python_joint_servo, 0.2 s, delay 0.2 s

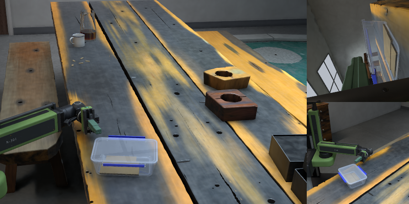R joints 13 8 85 109 -2, 427 -338 97, -53 -84 8, -4 -7 -100, 0. Torso joints 327. Camera -810 -1292 969, 79 44 -43, 51 -86 4
arm.servo_j([0.234, 0.008, 1.488, 1.900, -0.029])
arm.gripper.move(0.000)
torso.move(0.327)

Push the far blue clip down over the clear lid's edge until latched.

arm.servo_j([0.233, 0.009, 1.484, 1.902, -0.031])
torso.move(0.335)
